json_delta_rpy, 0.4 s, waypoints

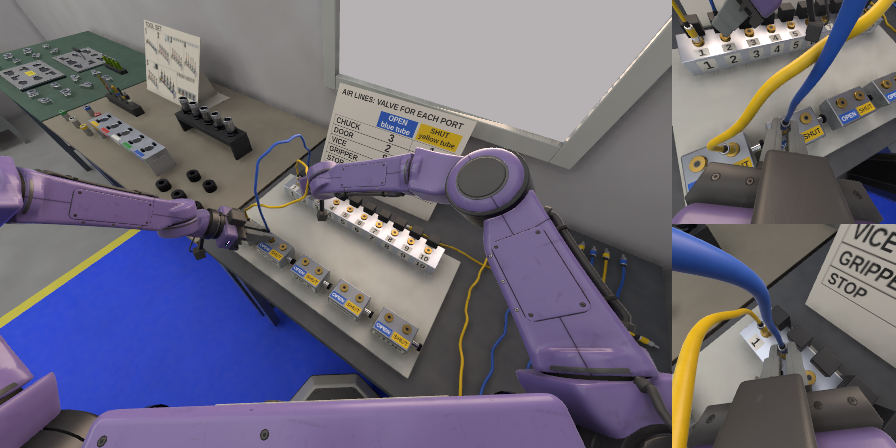R 687 56 939, 67 23 -70, 32 -95 0, 11. L 502 176 940, 25 -67 -70, -93 -36 0, 11. Base. Camera 123 -2 1487, 60 -2 -80, -3 -100 0

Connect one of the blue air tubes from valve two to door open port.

{"right": {"position": {"x": 0.2, "y": 0.1, "z": -7.4}, "rotation": {"roll": -0.3, "pitch": 0.3, "yaw": 0.0}, "grip": 0.00}, "left": {"position": {"x": 0.2, "y": 0.1, "z": -7.5}, "rotation": {"roll": 0.2, "pitch": 0.2, "yaw": 0.1}, "grip": 0.00}}
